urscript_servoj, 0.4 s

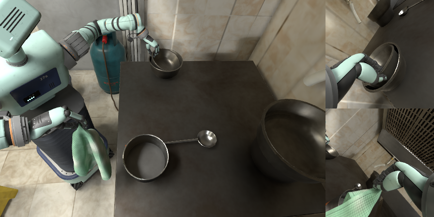R joints 93 52 -23 100 115 -75 23, 540 -29 1171, 22 52 -82, 32 76 57, 0, tips 12 32 105, 18 38 104, 3 42 106. L joints -37 50 73 127 101 -87 38, 280 572 905, 10 4 -99, -92 -37 -10, 1, tips 12 -31 105, 17 -45 105, 4 -44 106. Torso joints 133. Camera 845 -116 1613, -33 49 -81, 77 63 7
servoj([1.6194, 0.9093, -0.4043, 1.7403, 2.0135, -1.3020, 0.4002]) # right
rq_move(255) # right
set_thumb([0.012, 0.032, 0.105]) # right
set_index([0.018, 0.038, 0.104]) # right
set_middle([0.003, 0.042, 0.106]) # right
servoj([-0.6536, 0.8730, 1.2752, 2.2153, 1.7580, -1.5149, 0.6623]) # left
rq_move(253) # left
set_thumb([0.012, -0.031, 0.105]) # left
set_index([0.017, -0.045, 0.105]) # left
set_middle([0.004, -0.044, 0.106]) # left
set_torso([0.133])

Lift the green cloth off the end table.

set_thumb([0.017, 0.068, 0.085]) # right
set_index([0.015, 0.018, 0.092]) # right
set_middle([0.005, 0.028, 0.098]) # right
servoj([-0.6631, 0.8981, 1.2929, 2.2051, 1.7753, -1.5196, 0.6758]) # left
rq_move(192) # left
set_thumb([0.012, -0.019, 0.104]) # left
set_index([0.018, -0.057, 0.105]) # left
set_middle([0.003, -0.056, 0.105]) # left
